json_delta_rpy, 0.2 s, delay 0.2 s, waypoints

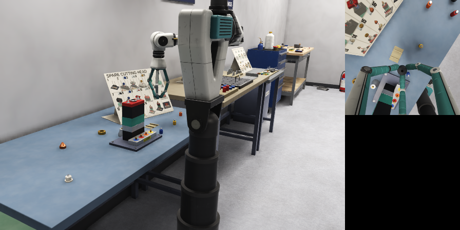R 440 -415 174, 1 0 -100, -100 9 -1, 18, tips 0 -16 199, 13 8 200, -13 8 199. Base. Camera -382 926 548, 46 -84 -29, -87 -49 3

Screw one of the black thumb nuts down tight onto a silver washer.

{"arm": {"position": {"x": 0.7, "y": 109.1, "z": 58.4}, "rotation": {"roll": 0.1, "pitch": 0.4, "yaw": 15.3}, "grip": 0.03, "thumb": {"thumb_x": 0.0, "thumb_y": 13.1, "thumb_z": -4.3}, "index": {"index_x": -16.7, "index_y": -10.7, "index_z": -7.2}, "middle": {"middle_x": 16.7, "middle_y": -11.1, "middle_z": -7.0}}, "base": {"forward": 0.7, "left": 0.5, "turn_left": 0.0}}
